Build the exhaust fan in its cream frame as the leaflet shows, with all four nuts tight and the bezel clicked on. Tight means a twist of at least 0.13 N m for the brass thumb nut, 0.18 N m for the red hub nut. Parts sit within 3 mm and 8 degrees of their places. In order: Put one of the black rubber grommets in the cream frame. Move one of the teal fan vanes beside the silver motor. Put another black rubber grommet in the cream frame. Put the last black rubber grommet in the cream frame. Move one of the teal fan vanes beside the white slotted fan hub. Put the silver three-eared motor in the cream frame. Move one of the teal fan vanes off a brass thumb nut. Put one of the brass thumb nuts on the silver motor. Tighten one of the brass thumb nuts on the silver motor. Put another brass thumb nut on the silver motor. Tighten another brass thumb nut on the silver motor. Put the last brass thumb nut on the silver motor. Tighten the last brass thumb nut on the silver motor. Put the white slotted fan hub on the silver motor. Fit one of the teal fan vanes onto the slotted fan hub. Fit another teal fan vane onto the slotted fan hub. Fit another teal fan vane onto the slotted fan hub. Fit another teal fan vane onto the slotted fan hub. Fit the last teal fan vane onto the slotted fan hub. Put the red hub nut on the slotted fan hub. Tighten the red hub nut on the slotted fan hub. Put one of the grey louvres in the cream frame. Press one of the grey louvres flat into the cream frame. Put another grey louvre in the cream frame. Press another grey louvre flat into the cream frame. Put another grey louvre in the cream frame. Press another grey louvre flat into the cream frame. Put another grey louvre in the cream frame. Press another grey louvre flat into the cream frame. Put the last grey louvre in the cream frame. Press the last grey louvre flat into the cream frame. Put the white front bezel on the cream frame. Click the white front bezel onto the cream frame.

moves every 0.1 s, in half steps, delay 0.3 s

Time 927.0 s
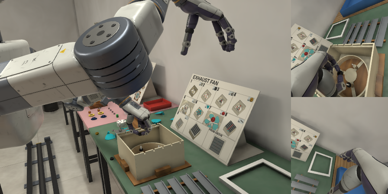C518 R539525422500600500598500519096t515488623i521606624m504606625r487607622l472604602e489517349 L488612474503600499406503535004t518467606i518441608m506455563r490457556l478458551e408589542

L501548496
L498526501
hold
hold
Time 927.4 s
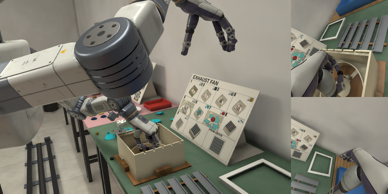C518 R539525421500600500598500519096t515488623i521606624m504606625r487607622l472604602e489517349 L493622466502600499406502535004t518467606i518441608m506455563r490457556l478458551e414596532

hold
L502504501502500501500
L504506501505500505500
L504510501
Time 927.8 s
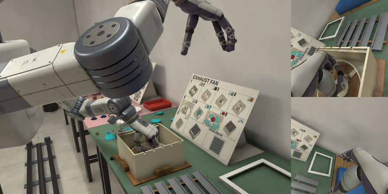C518 R539525421500600500598500519096t515488623i521606624m504606625r487607622l472604602e489517349 L493625466502600499406502535004t518467606i518441608m506455563r490457556l478458551e412597532

L500510500
L498516501
L498520501
L500526500
